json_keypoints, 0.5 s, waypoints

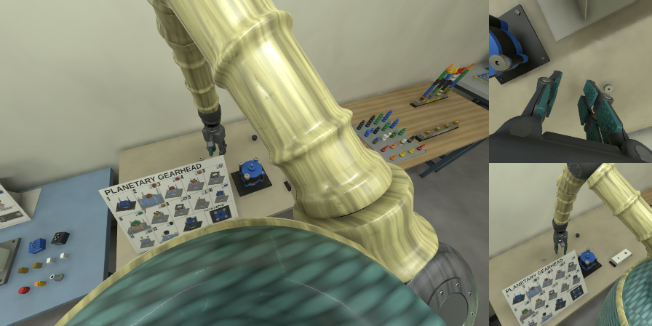R 681 -112 135, -1 0 -100, 67 74 -1, 40. Base. Head -21 53. Camera 119 -27 792, 55 -22 -80, -37 -93 0
{"arm": {"points": [681.9, -111.8, 255.1, 660.7, -134.3, 135.4, 700.5, -89.9, 134.9]}, "base": [0.0, 0.0, 0.000], "head": [-0.375, 0.933]}

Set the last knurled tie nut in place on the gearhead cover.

{"arm": {"points": [768.5, -28.5, 174.6, 752.0, -53.8, 54.7, 784.2, -3.6, 54.5]}}
